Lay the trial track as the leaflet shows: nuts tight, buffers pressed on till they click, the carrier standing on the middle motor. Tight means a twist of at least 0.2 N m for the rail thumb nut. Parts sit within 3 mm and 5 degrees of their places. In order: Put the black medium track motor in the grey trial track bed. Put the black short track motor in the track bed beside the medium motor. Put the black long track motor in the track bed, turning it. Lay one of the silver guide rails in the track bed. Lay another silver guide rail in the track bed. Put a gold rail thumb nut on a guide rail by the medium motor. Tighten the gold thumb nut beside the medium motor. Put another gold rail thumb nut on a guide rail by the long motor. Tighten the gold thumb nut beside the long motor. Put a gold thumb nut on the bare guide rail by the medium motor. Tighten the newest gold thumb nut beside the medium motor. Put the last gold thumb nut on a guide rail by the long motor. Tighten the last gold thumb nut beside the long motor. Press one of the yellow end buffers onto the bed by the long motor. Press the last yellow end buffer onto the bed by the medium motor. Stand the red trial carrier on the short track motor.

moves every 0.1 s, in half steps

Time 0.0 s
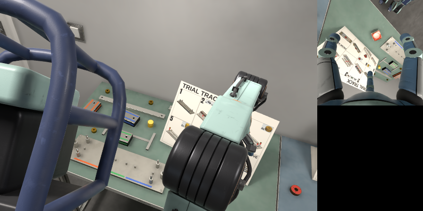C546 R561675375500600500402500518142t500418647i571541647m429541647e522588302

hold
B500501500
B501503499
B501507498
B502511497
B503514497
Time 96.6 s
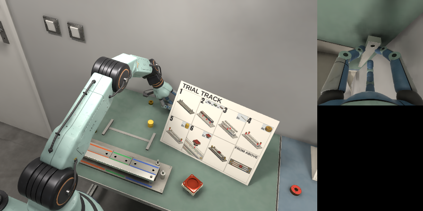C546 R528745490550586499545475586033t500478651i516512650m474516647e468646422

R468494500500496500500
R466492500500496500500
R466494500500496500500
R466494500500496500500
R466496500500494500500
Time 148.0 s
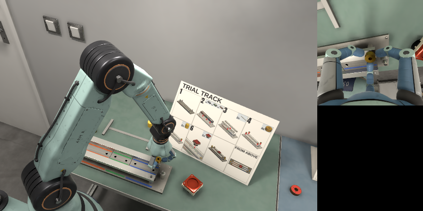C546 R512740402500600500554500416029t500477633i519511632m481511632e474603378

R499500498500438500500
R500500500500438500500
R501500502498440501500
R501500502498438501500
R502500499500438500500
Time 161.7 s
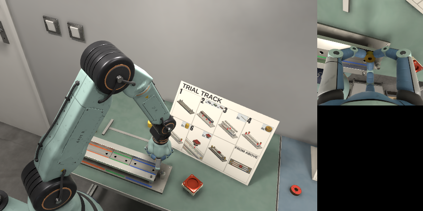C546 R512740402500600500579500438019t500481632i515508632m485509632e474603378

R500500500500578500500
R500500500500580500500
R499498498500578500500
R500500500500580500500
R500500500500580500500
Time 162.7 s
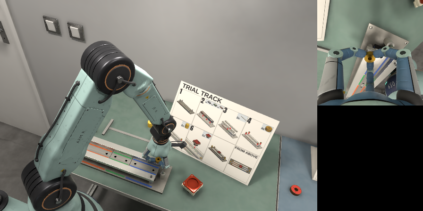C546 R512740402500600500451500413019t500481632i515508632m485509632e474603378

Rt500502498i496500498m502497498
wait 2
R500500500500500500500t500501499i498500499m502499499
Rt500501500i500499500m501500500
Rt500498500i502501500m499501500
Rt500496500i503502500m497502500
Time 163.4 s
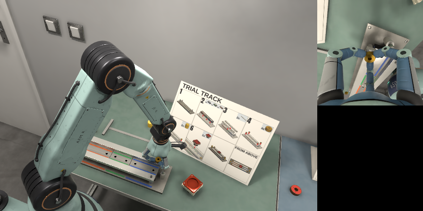C546 R512740402500600500450500414021t500480632i516508632m484509633e474603378

Rt500497500
Rt500499500
Ri502501500
Rm499501500
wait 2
R500500500500498500500t500500501
R500500500500480500500
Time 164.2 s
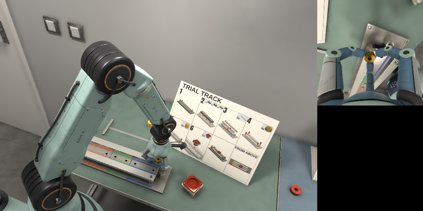C546 R512740402500600500450500413028t500478632i519511632m481511633e474603378

R500500500500456500500i500501500
R500500500500442500500
R500500500500438500500
R500500500500438500500
R501500502500440500500
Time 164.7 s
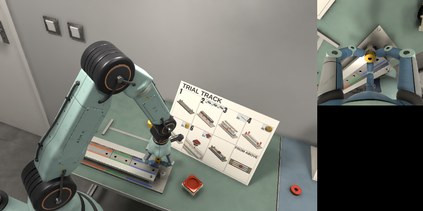C546 R512740402500600500499500400029t500478633i519511632m481511633e474603378

R501500502500438500500
R500500500500438500500
R500500500500440500500
R500500500500440500500
R500500500500438500500
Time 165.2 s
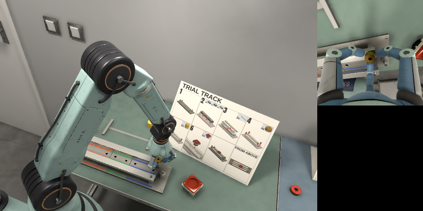C546 R512740402500600500553500415029t500478633i519512632m481511633e474603378

R500500500500438500500
R500500500500438500500
R500500500500438500500
R499500498500440500500
R497500499498440501500
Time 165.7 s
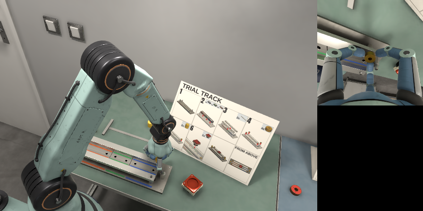C546 R512740402500600500591500459029t500478633i519512632m481511633e474603378

R500500500497438499500
R501500502500438500500
R500500500500438500500
R500500500500440500500
R500500500500440500500
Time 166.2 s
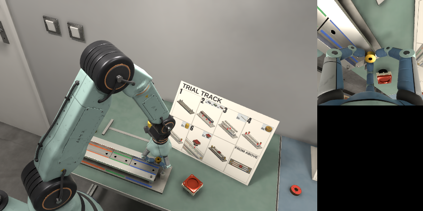C546 R512740402501600499599499516029t500478633i519512632m481511633e474603378

R500500500500440500500
R500500500500438500500
R500500500500438500500
R500500500500438500500
R500500500500438500500
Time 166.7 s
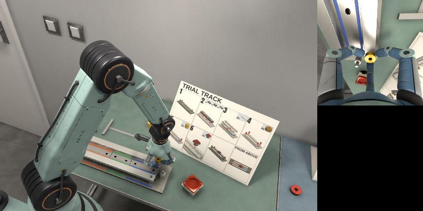C546 R512740402501600500574499568029t500478633i519512632m481511633e474603378

R500500500500440500500
R500500500500460500500
hold
R500500500500498500500
hold
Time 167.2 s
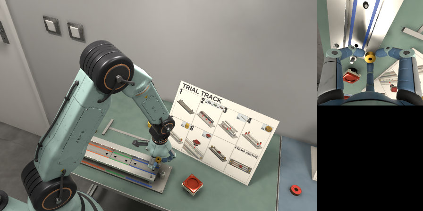C546 R512740402501600500551499586029t500478633i519512632m481511633e474603378

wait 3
Rt500505500i496497500m504497500
hold
Rt500505500m504497500
Rt500499500i496498500m504498500
Rt500500499i499500500m501500499
Rt500502498i497498498m504498497
Rt500504497i495497496m506497496
hold
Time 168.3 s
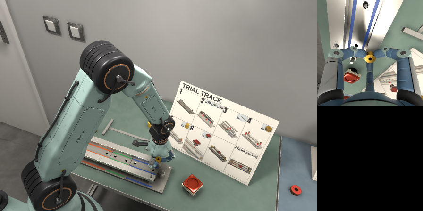C546 R512740402501600500551499586020t500482632i515509632m484509632e474603378

hold
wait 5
R500498500500512500500
R500498500500540500500
R500500500500564500500t500503499i496498498m504497498
R500500500500574500500t500502499i496499498m503497498
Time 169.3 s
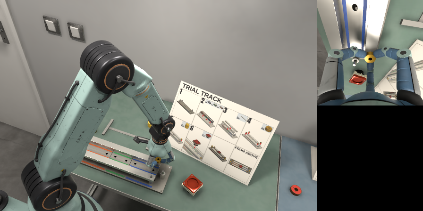C546 R512740402501600500572499570019t500482632i515508632m485509632e474603378

R500498500500574500500
R500500500500574500500t500503498i495499497m504497497
R500500500500576500500
R500500500500576500500
R500500500500574500500
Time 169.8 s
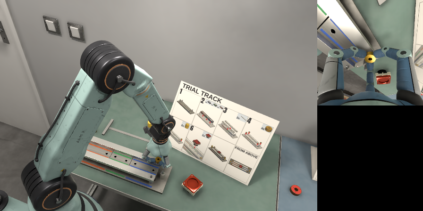C546 R512741402501600499600499506019t500482632i515508632m485509632e474603378

R500498500500574500500
R500498500500574500500
R500500500502576499500
R500500500502576499500
R500498500500574500500
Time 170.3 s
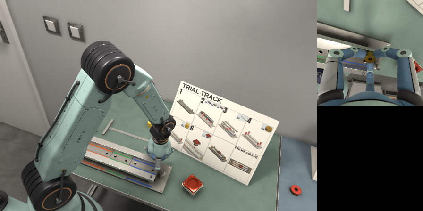C546 R512741402500600499580499440019t500482632i515508632m485509632e474603378

R500498500500574500500
R500500500500574500500
R500500500500576500500
R500498500500576500500
R500498500500576500500
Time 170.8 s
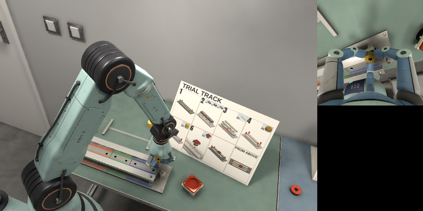C546 R512741402499600499522500402019t500482632i515508632m485509632e475603378

R500500500500574500500
R500500500502574499500
R500498500502562499500
R500498500500534500500
Rt500502499i496500498m502497498
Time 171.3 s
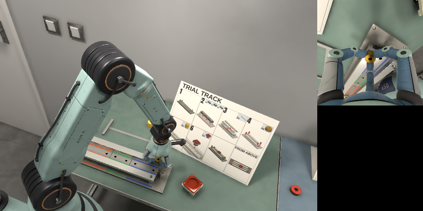C546 R512741402499600500465500406019t500482632i515508632m485509632e475603378

Ri496500499
hold
Rt500501499i498499499m502498499
Rt500501500i500500499m501500500
Rt500498500i502501500m499501500
Rt500496500i503502500m497502500
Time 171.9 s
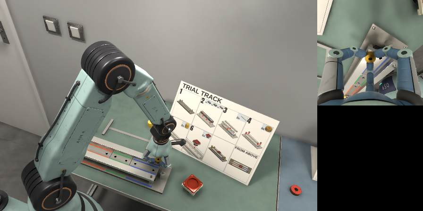C546 R512740402499600500465500406023t500481632i517509632m483510633e475603378

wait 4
Ri501500500
hold
hold
Rt500504500i497499500m503498500
Rt500505500i496498500m504498500
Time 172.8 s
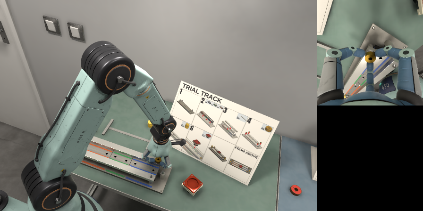C546 R512740402499600500465500406025t500480632i518510632m482510633e475603378

Ri496498500m504498500
Rt500504500i496498500m504497500
Rt500499500i499500500m501499499
Rt500501498i496498497m504497497
Rt500504497i493496495m508496495
Rt500506497i491495494m509495494
R500500500
Rt500505497
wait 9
R500500500t500503498i495497497m505497497
Rt500501500i499499500m501499500
Rt500498500i501501500m499501500
Rt500496500i503502500m497502500
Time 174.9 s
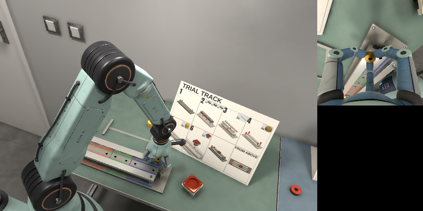C546 R512740402499600500465500406020t500481632i516509632m484509633e475603378

hold
hold
Ri502501500m498501500
Rm498501500
Rt500499501
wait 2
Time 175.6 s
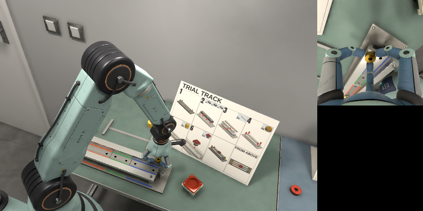C546 R512741402499600500465500406029t500477632i519511632m480511633e475603378

R500500500500490500500
R500500500500466500500
R500500500500446500500
R500500500500440500500
R500500500500440500500
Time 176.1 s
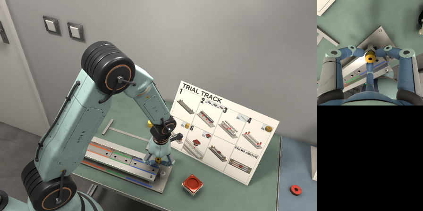C546 R512741402499600500505500400029t500477633i519511632m480511633e475603378

R500500500500440500500
R500500500500440500500
R500500500500438500500
R500500500502438499500
R500500500502438499500
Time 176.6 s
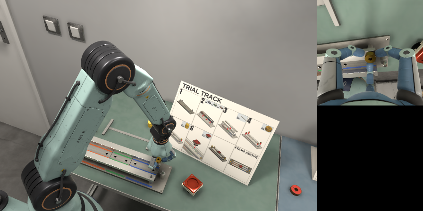C546 R512741402500600500559500419029t500477633i519511632m480511633e475603378

R500500500500438500500
R500500500500440500500
R500500500500440500500
R500500500500438500500
R500500500500438500500
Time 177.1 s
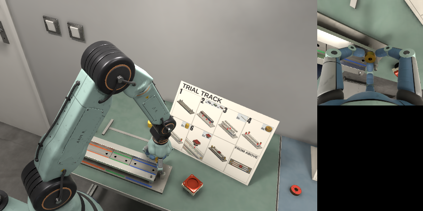C546 R512741402500600500594500465029t500477633i519511632m480511633e474603378

R500500500500440500500
R500500500500440500500
R500500500500438500500
R500500500500438500500
R500500500500438500500
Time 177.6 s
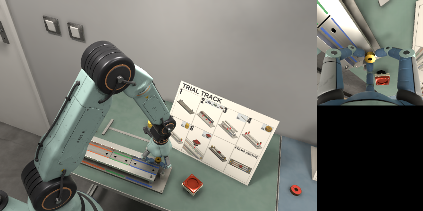C546 R512741402500600500598500522029t500477633i519511632m480511633e474603378

R500500500500438500500
R500500500500440500500
R500500500500440500500
R500500500500438500500
R500500500500438500500
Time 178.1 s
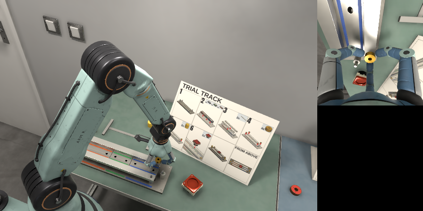C546 R512741402500600500569500572029t500477633i519511632m480511633e474603378

R501500502500440500500
R503500501500440500500
R500500500500448500500
R499500498500470500500
hold
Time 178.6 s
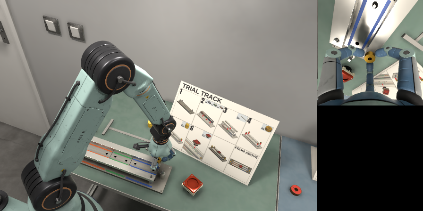C546 R512741402500600500534500594029t500477633i519511632m480511633e475603378

hold
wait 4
Rt500506500i496498500m504498500
hold
R498500501m504498500
Rt500499500i496498501m504498500
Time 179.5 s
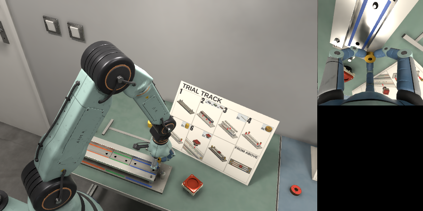C546 R512740402500600500535500594021t500481633i515509633m484509633e474603378

Rm501500500
Rt500501499i499499499m502499499
Rt500504498i496498497m505498497
Rt500506497i494497495m507496495
hold
R500500500
Ri495497497
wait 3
R500500500500504500500
R500500500500516500500
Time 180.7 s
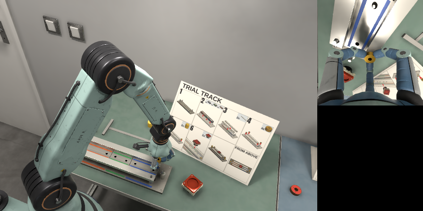C546 R512741402500600500537500593019t500482632i515508632m484508632e475603378

R500498500500528500500
R500498500500532500500
R500500500500532500500
R500500500500530500500
R500500500500530500500
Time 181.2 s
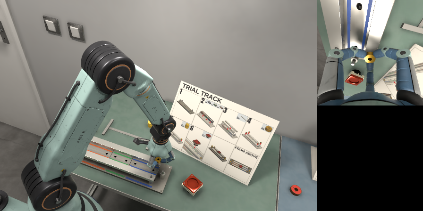C546 R512741402500600500562500578019t500482632i515508632m485509632e475603378

R500500500500530500500
R500500500500532500500
R500498500500530500500
R500498500500530500500
R500500500500530500500
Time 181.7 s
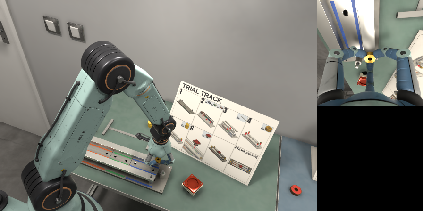C546 R512741402500600500582500557019t500482632i515508632m485509632e475603378

R500500500500530500500
R500500500500532500500
R500500500500532500500
R500498500500530500500i494499497
R500498500500530500500
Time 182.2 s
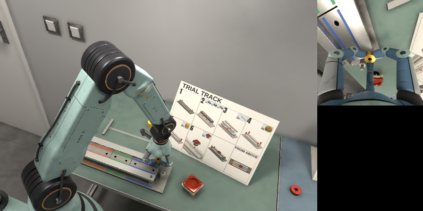C546 R512741402500600500595500531019t500482632i515508632m485509632e475603378

R500500500500530500500
R500500500500526500500
R500500500500514500500
hold
hold
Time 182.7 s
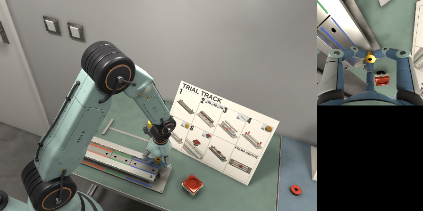C546 R512741402500600500599500517019t500482632i515508632m485509632e475603378

R500498500500512500500
R500498500500544500500
R500500500500570500500
R500500500498578501500i494498496m506495497
R500500500498580501500t500505497i493497495m507494496
